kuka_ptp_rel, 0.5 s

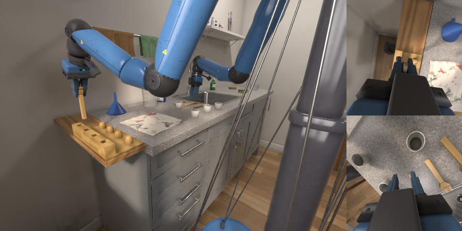R joints 17 16 92 14 -113 -74, 500 -291 996, -4 24 -97, 88 -45 -15, 35. L joints 19 17 104 8 -97 -16, 585 356 1087, 42 0 -91, 1 -100 0, 17. Torso joints 829. Base. Camera -110 573 1199, 64 -70 -31, -74 -68 1

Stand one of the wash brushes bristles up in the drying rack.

R: PTP_REL {A1 0.77, A2 -1.22, A3 1.41, A4 -10.10, A5 3.66, A6 -20.65}
L: PTP_REL {A1 1.47, A2 0.36, A3 -2.47, A4 0.56, A5 1.92, A6 -1.56}
L: GRIP(0.5)
